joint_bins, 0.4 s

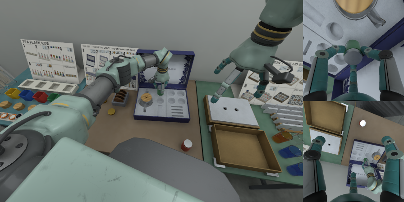R joints 107 29 -83 106 -115 125 126, 441 -106 411, 0 0 -100, 0 100 0, 142, tips 0 -82 147, 71 41 147, -71 41 147. L joints 74 15 -85 44 -130 95 91, 645 179 94, 0 0 -100, 0 100 0, 42, tips 0 29 146, 27 -15 146, -24 -14 146. Torso joints 462. Base. Head 22 52. Camera 97 28 690, 56 23 -80, 37 -93 0

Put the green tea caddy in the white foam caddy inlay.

128 128 128 128 128 128 128 255 128 128 128 128 128 128 128 128 128 125 125 129 122 128 124 127 49 128 128 128 128 128 128 128 128 128 128 128 128 128 128 128
